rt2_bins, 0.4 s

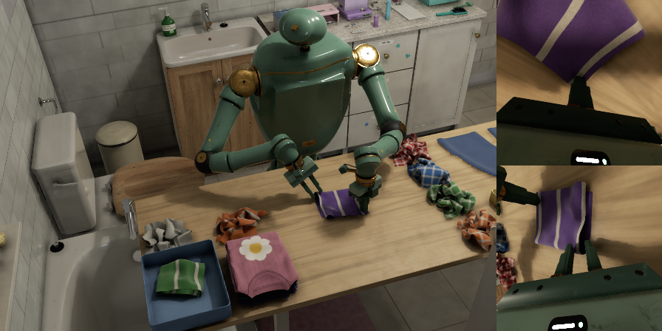R 450 -84 36, 32 46 -83, 16 -89 -43, 22. L 564 49 17, 3 1 -100, -38 92 0, 0. Base. Camera 1736 -583 1243, -77 16 -62, 26 96 -7

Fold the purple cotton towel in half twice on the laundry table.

0 124 122 137 128 128 128 203 128 128 132 128 128 128 251 128 128 128
